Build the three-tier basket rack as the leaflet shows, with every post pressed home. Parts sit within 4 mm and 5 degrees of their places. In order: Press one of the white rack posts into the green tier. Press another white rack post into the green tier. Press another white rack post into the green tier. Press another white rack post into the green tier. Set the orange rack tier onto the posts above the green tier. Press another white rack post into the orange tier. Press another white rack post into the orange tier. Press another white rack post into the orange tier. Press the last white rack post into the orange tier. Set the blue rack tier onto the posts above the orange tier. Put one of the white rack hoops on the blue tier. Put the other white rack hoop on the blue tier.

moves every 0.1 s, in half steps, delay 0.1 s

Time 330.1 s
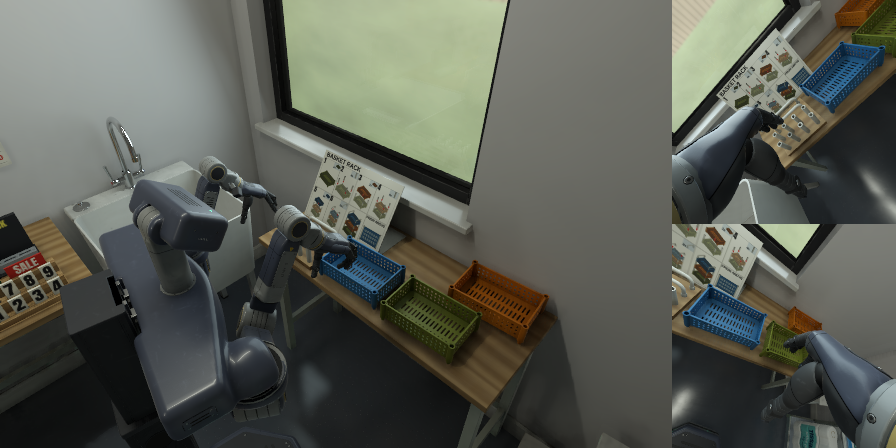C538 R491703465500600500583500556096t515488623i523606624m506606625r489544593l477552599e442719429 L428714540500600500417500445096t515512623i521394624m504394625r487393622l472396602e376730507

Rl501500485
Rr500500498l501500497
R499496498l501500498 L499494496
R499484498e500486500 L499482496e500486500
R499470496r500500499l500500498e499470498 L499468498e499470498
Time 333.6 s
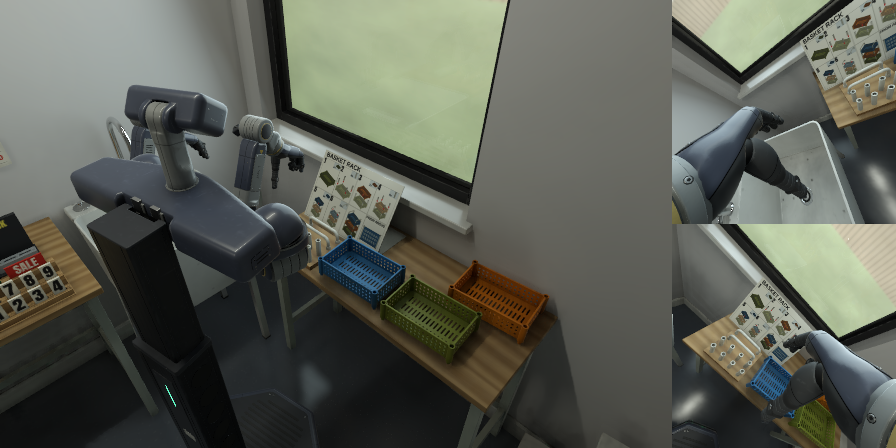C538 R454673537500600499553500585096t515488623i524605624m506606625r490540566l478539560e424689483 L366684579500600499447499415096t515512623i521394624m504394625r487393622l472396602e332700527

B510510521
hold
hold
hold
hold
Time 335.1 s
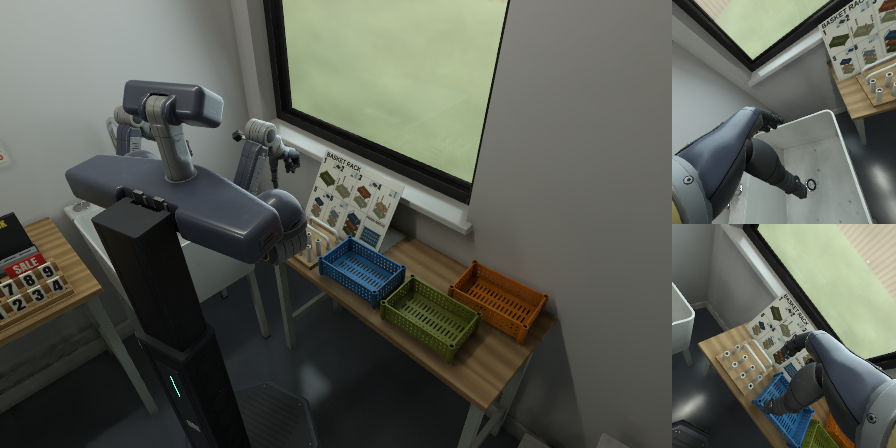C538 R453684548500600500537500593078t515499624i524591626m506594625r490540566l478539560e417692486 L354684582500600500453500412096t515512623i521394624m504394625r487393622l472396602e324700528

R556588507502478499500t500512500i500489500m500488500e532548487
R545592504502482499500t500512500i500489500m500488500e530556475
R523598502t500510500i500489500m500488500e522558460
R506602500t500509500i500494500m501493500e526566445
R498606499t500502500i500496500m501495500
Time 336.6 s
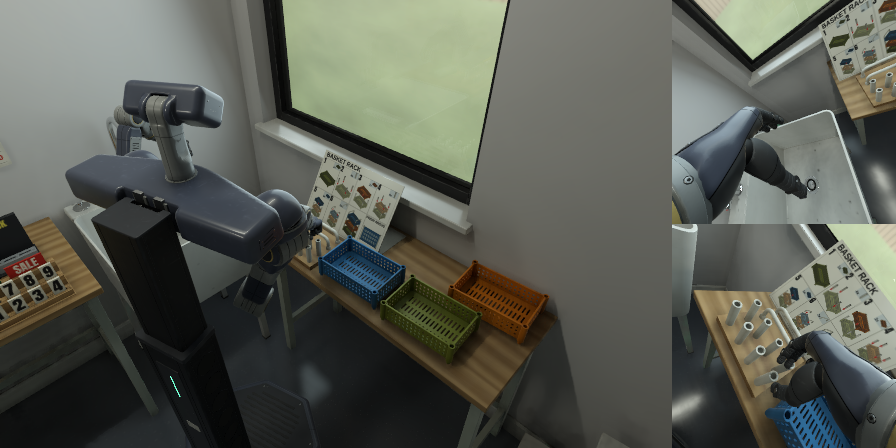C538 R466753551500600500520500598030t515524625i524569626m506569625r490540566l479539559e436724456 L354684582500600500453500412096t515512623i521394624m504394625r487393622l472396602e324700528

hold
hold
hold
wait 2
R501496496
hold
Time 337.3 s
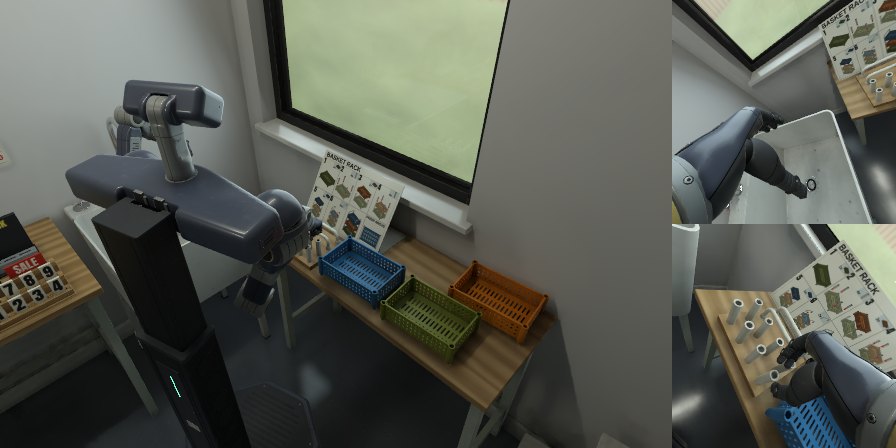C538 R466754551500600500519500598030t515524625i524569626m506570625r490540566l479539559e436724456 L354684582500600500453500412096t515512623i521394624m504394625r487393622l472396602e324700528

hold
hold
R501518498
R502536499
R502542499
R501540498
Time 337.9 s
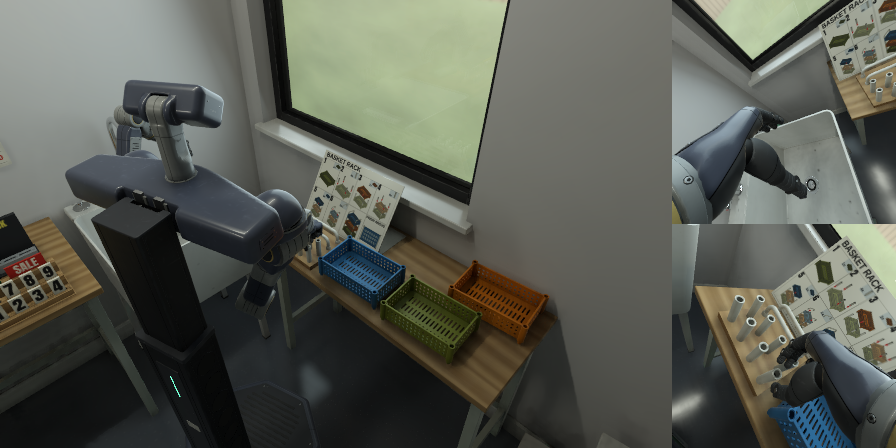C538 R466757551500600500519500598030t515524625i524569626m506570625r490540566l479539559e437725454 L354684582500600500453500412096t515512623i521394624m504394625r487393622l472396602e324700528

R499528496
R499512496
R499502498
hold
hold
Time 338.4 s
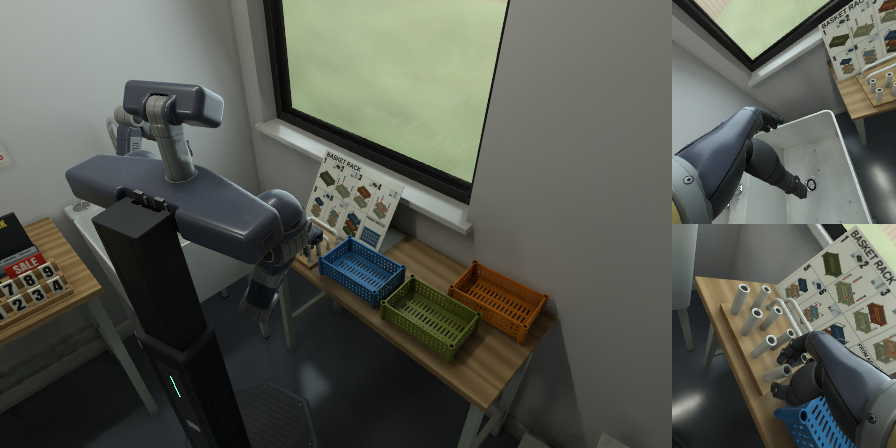C538 R466764551500600500519500598030t515524625i524569626m506570625r490540566l479539559e439726452 L354684582500600500453500412096t515512623i521394624m504394625r487393622l472396602e324700528

hold
Rt500509500i500491500m500492500
Rt500505499i500498499m500498499
R501500498t501516496i499492498m500493498r500500498l500500499
Rt500504500i500495500m500495500r500499500l500500501
Rt500501501i500497501m500497501
Rt500501500i500500499m499500500r500500501l500500501
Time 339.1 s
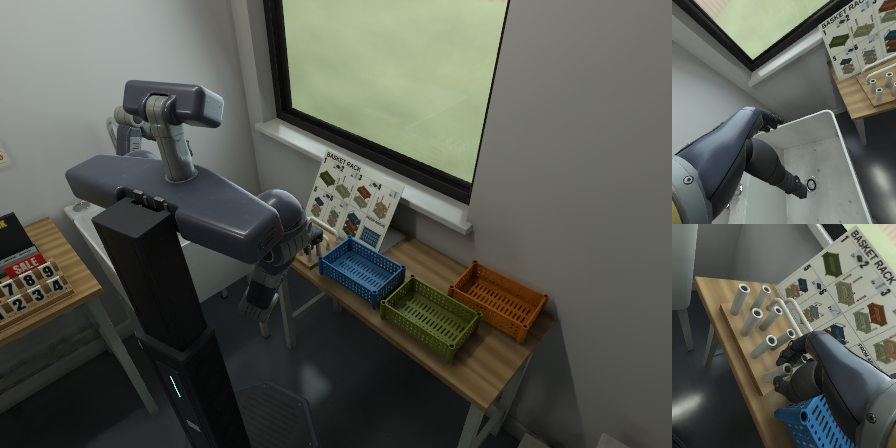C538 R466764551500600500519500598014t516534623i523563625m506563624r490540565l479539559e439726452 L354684582500600500453500412096t515512623i521394624m504394625r487393622l472396602e324700528

Rt502517493i499496497m500496497r500501498l500500498
Rt503529487i498490495m500490494r500500497l501500497
R499494498t503527487i498487495m500488494r500500497
R499486498i498485495m499487494r500500497l501501497
R499474498t503527487i498483494m499485493r500500497
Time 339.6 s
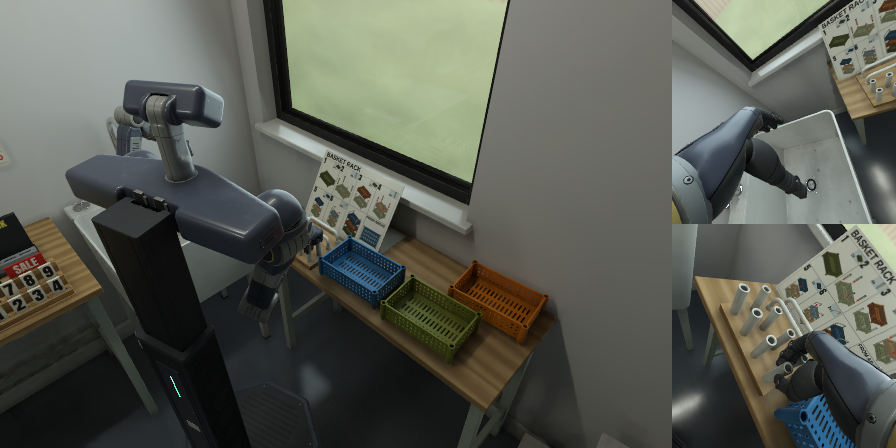C538 R466764551500600500519500598010t516537622i523563624m506563624r490540563l479539557e439726452 L354684582500600500453500412096t515512623i521394624m504394625r487393622l472396602e324700528

R501462498l500500498e484492515
R507452496i497483494r500500497l500500498
R513448494500502500500t501521492i497487496m500488496l500500498
R527446486500506500500t501516494i497489497m500490497r500501497l500501498
R546440472500512500500m500491497l500501498
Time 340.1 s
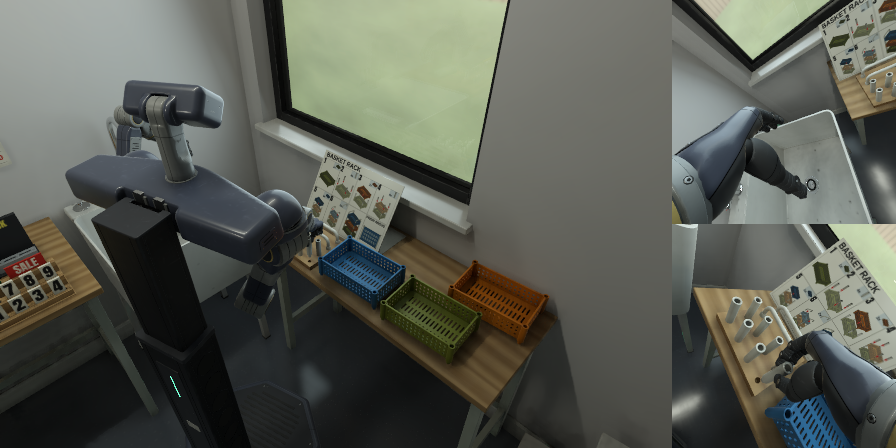C538 R467754551500600500519500598010t516537622i524562624m506562624r490540560l479540554e436725456 L354684582500600500453500412096t515512623i521394624m504394625r487393622l472396602e324700529

R562438461502514499500t501516494i498491497r500501498l500501498
R568438455502516499500i499491497m500492497e497492524
R575452449500518500500t501518493i499490497m500491496r500501499l500501499e501492525
R580476446500518500500t501520491i499489496m500490495e512500513
R588492445500518500500t501521491i498488496r499501499e521504507
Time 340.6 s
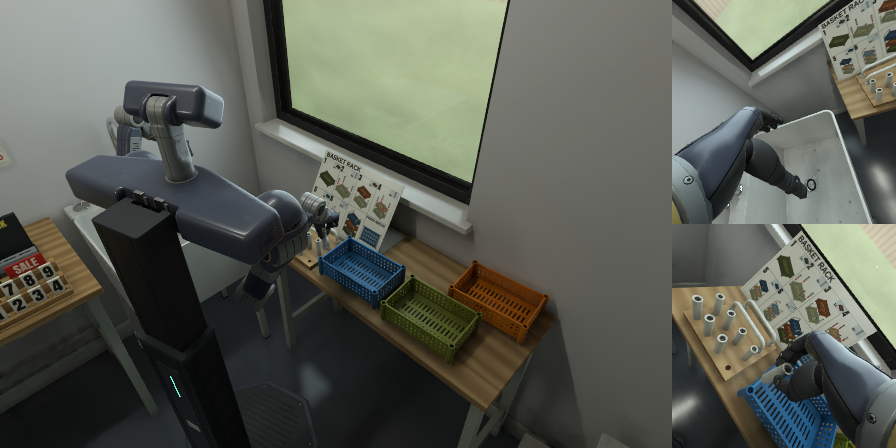C538 R481738542501600502531498595011t516536623i523562625m506562625r490541557l478541552e436723461 L354684582500600500453500412096t515512623i521394624m504394625r487393622l472396602e324700529

R593496446500516500500t501518493i498490497m499491496r499501499e523504514
R593498446502516499500t500514495i498492497m499493497e525502520
R592502444502516499500t500515494r500501499e525502522
R590502445500514500500e528498525
R588502443499514498500r500501500e531496528
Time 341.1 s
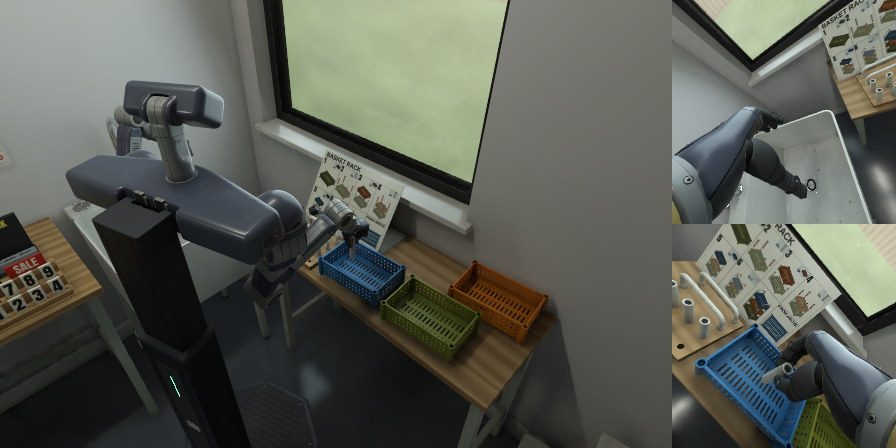C538 R509736526501600502548498588011t516536623i523562625m506562624r490542556l478542551e443724465 L354684582500600500453500412096t515512623i521394624m504394625r487393622l472396602e324700529

R590502443501514498500t501519493i498489497m500490496e534494532
R590500443502514499500t502523490i498487495m500488494
R588498445502514499500t502525489i498486495
R591500447499512498500t502524490
R591500449499510498500i498487495e565480544
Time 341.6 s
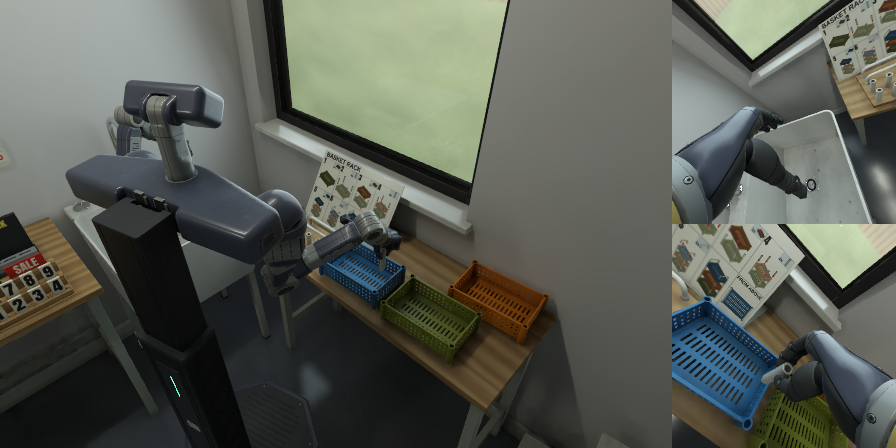C538 R533737511502600503559497581010t516536623i523561625m506561624r490543556l478542551e454722474 L354684582500600500453500412096t515512623i521394624m504394625r487393622l472396602e324700528

R593500446502510499500e570476540
R592500444502510499500t502523490i498488495m500489495e575476528
R591500440499508498500t502522491i498488496e579476521
R591500440499508498500e581474514
R592498442501508498500t501521491i498489496m499490495e585472507
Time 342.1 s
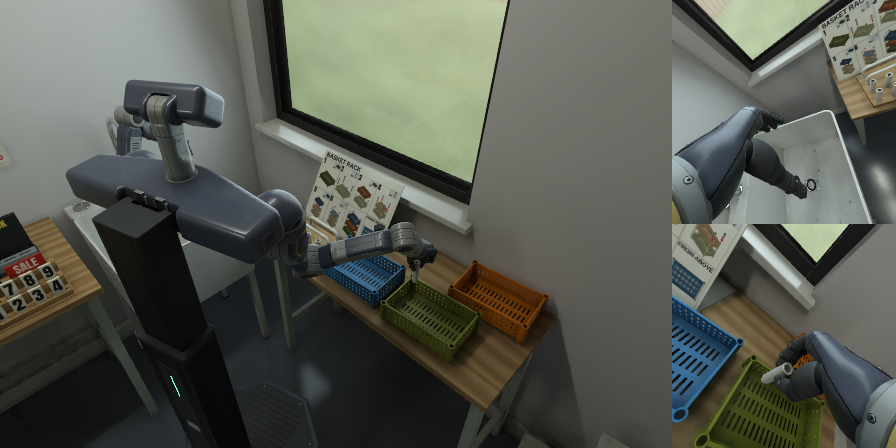C538 R559737497502600502565497576010t516536623i523561625m506561624r490543556l478542551e474716484 L354684582500600500453500412096t515512623i521394624m504394625r487393622l472396602e324700528

R592498444501506498500e585470498
R590502445499506498500t501520492m500490496e587468490
R590502445e584466480
R589500447502504499500e583464472
R584498451e575464470
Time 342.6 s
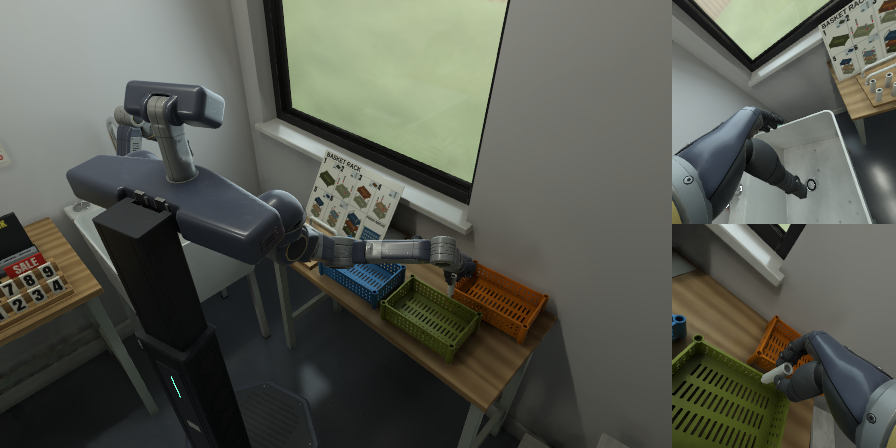C538 R582737483502600502569497572010t515536623i523561625m506561624r490543556l478542551e498707482 L354684582500600500453500412096t515512623i521394624m504394625r487393622l472396602e324700528

R573498456499504498500e564466469
R555504467
R531516478
R513520488
R503512495t501516494i499491497m499492496
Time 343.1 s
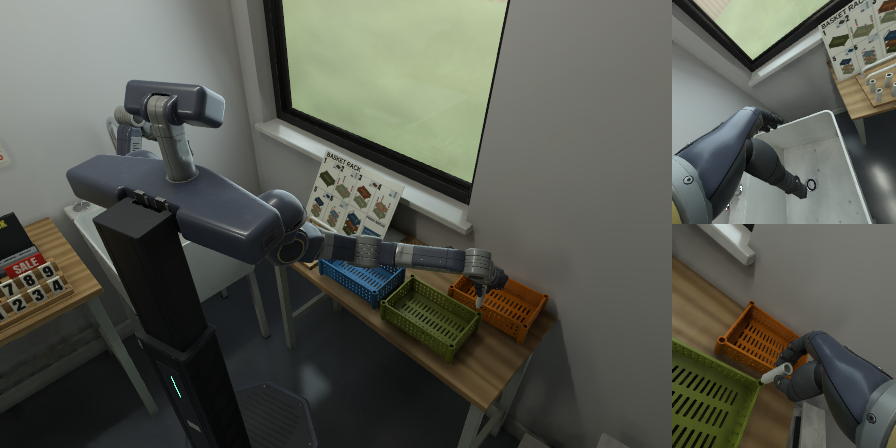C538 R602739471502600503571497570010t515536623i523561625m507562624r490543556l478542551e514699474 L355684582500600500453500412096t515512623i521394624m504394625r487393622l472396602e324700528

R500504500t501512496i499493498m499494497
hold
hold
Rt501513495
hold
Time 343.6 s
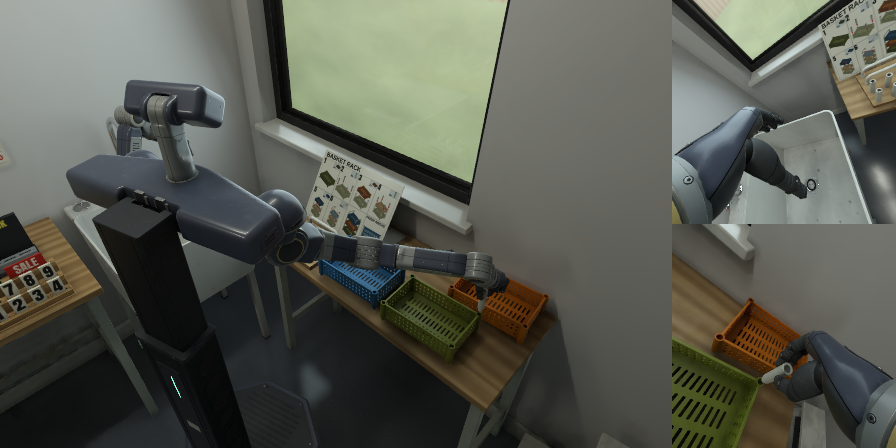C538 R603741471503600503571496570011t515536623i524561625m506562624r490543556l478542551e514700474 L354684582500600500453500412096t515512623i521394624m504394625r487393622l472396602e324700528

Rt502515494i498492497m500493497
hold
R498500499t502516494i498491497m500492497
hold
Ri499490497
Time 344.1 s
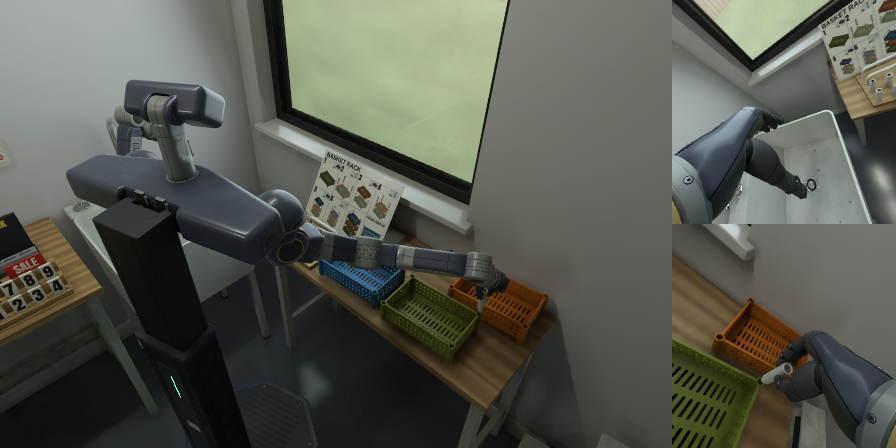C538 R603741471503600503571496570010t516536623i523562625m506562624r490543556l478542551e514700474 L354684582500600500453500412096t515512623i521394624m504394625r487393622l472396602e324700528

R498498499
Rt501516494
hold
Re498514486
Re496528472
